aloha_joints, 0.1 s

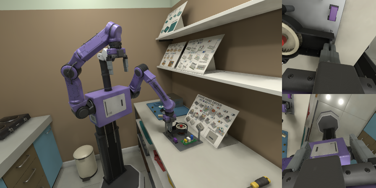R joints 169 8 52 60 59 -164 118, 351 -74 598, 1 0 -100, 0 -100 0, 94. L joints 145 -11 -9 114 36 -40 -36, 461 264 89, 1 0 -100, -40 -92 0, 4. Torso joints 785. Base. Camera 975 -497 682, -70 65 -30, 70 71 -8
[2.531, -0.191, -0.153, 1.988, 0.623, -0.695, -0.623, 0.04, 2.956, 0.138, 0.904, 1.052, 1.032, -2.862, 2.056, 1.00, 0.785, 0.000, 0.000, 0.000]

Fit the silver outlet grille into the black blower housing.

[2.505, -0.184, -0.149, 1.984, 0.620, -0.665, -0.636, 0.00, 2.956, 0.138, 0.904, 1.053, 1.031, -2.861, 2.056, 1.00, 0.785, 0.000, 0.000, 0.000]
